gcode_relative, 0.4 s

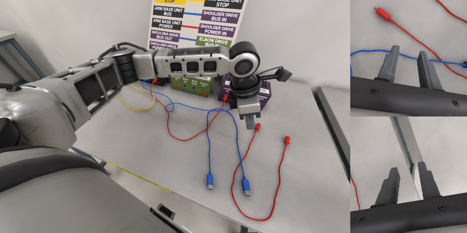R 403 -380 173, 34 0 -94, 0 -100 0, 30. L 458 -31 98, 13 -41 -90, -96 -30 0, 30. Base. Head 30 49. Camera 108 39 427, 57 33 -75, 50 -87 0

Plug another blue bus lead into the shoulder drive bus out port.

T2 G91 G1 X-32.2 Y-11.8 Z0.0 A-1.1 B-0.5 C-16.6 S29.8
